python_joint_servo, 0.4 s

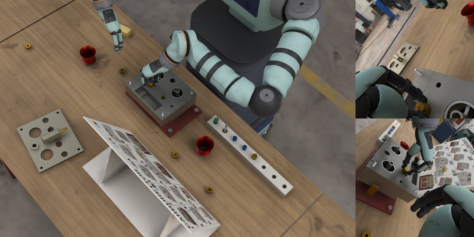R joints 58 67 -38 112 117 -79 5, 475 -173 966, -1 1 -100, 36 93 0, 54, tips 13 6 105, 18 73 105, 3 72 105. L joints 78 40 -68 115 72 -93 96, 478 3 916, 0 0 -100, -92 40 0, 1, tips 8 -29 105, 21 -48 106, 6 -38 59. Torso joints 219. Base. Camera 1048 630 2143, -38 -33 -86, -73 68 6
right.servo_j([1.009, 1.163, -0.657, 1.949, 2.035, -1.382, 0.083])
right.gripper.move(0.054)
right.move_thumb(0.013, 0.006, 0.105)
right.move_index(0.018, 0.073, 0.105)
right.move_middle(0.003, 0.072, 0.105)
left.servo_j([1.367, 0.703, -1.179, 2.005, 1.263, -1.629, 1.677])
left.gripper.move(0.001)
left.move_thumb(0.008, -0.029, 0.105)
left.move_index(0.021, -0.048, 0.106)
left.move_middle(0.006, -0.038, 0.059)
torso.move(0.219)
base.move(0.000, 0.000, 0.000)

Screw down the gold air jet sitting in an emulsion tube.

left.servo_j([1.367, 0.703, -1.179, 2.005, 1.263, -1.628, 1.675])
left.gripper.move(0.005)
left.move_thumb(0.003, -0.025, 0.105)
left.move_index(0.022, -0.052, 0.106)
